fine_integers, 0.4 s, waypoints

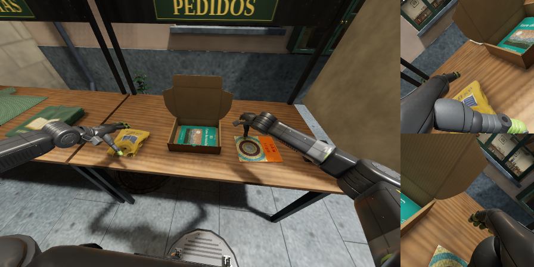R 630 -163 958, 24 2 -97, 97 9 24, 96, tips 15 -14 122, 21 108 123, 4 109 124, -12 109 120, -27 102 104. L 442 447 976, 14 -3 -99, -97 17 -14, 96, tips 80 10 105, 25 -136 106, 4 -143 111, -22 -144 99, -36 -119 90. Base. Camera 73 11 1464, 69 8 -72, 11 -99 0
63041,-16295,95841,19953,21920,2658,9600,1503,-1448,12174,2125,10838,12257,407,10890,12380,-1232,10934,12046,-2684,10174,10358,44193,44685,97629,-19594,23358,-1697,9600,8016,1024,10452,2508,-13579,10567,377,-14274,11126,-2196,-14399,9872,-3563,-11909,9038,0,0,0

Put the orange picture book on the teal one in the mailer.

65129,-25179,89829,21161,23528,-370,9600,1557,-1483,12165,2138,10872,12222,411,10905,12378,-1226,10843,12024,-2736,10474,10163,44198,44693,97587,-19597,23358,-1691,9555,8007,1031,10456,2497,-13745,10351,386,-14291,11114,-2159,-14499,9707,-3571,-11936,9009,5,-3,0
